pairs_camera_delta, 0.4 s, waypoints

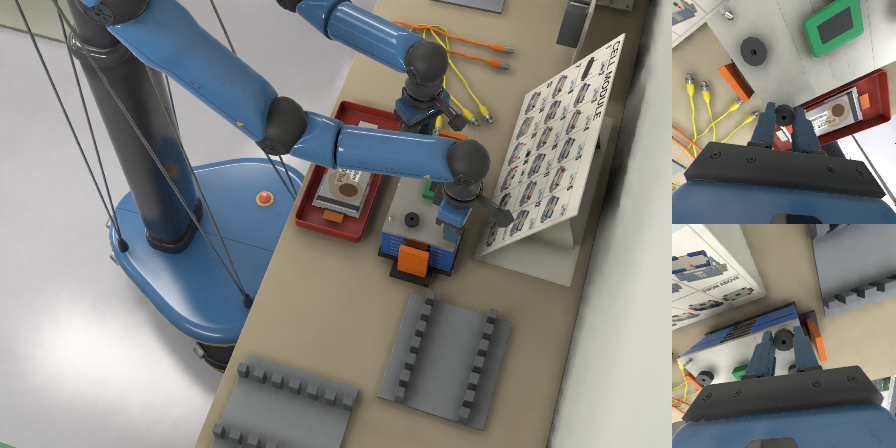R 219 8 1748, 2 48 87, -47 78 -42, 28. L 162 -174 1852, 1 48 88, -84 48 -25, 26. Base. Camera 1677, -2 -48 -87

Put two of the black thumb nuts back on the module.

R: position x=+0 y=+4 z=+8 rotation rx=+0.0 ry=+0.1 rz=+0.1 grip=-28 | L: position x=+0 y=+5 z=+8 grip=-26 | base forward=+0 left=+0 turn_left=+0.0
